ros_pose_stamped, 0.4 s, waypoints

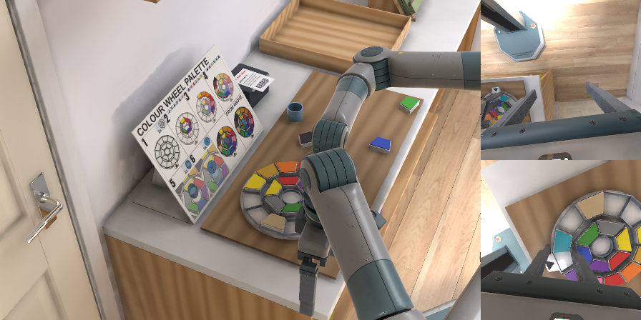R 504 39 46, 0 0 -100, 83 -56 0, 54. L 404 447 333, 0 0 -100, 0 100 0, 128. Base. Camera 236 1160 1302, 29 -67 -68, -93 -38 -3
right_pose: {position: {x: 0.5042, y: 0.0390, z: 0.0459}, orientation: {x: 0.884, y: 0.468, z: -0.001, w: 0.001}}
right_gripper: {position: 0.0543}
left_pose: {position: {x: 0.4039, y: 0.4469, z: 0.3334}, orientation: {x: 0.001, y: -1.000, z: 0.000, w: 0.001}}
left_gripper: {position: 0.1280}
base: {forward: 0.0000, left: 0.0000, turn_left: 0.000}

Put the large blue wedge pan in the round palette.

right_pose: {position: {x: 0.5040, y: 0.0339, z: 0.0657}, orientation: {x: 0.886, y: 0.463, z: -0.001, w: 0.002}}
right_gripper: {position: 0.0555}
left_pose: {position: {x: 0.4042, y: 0.4470, z: 0.3334}, orientation: {x: 0.001, y: -1.000, z: 0.000, w: 0.001}}
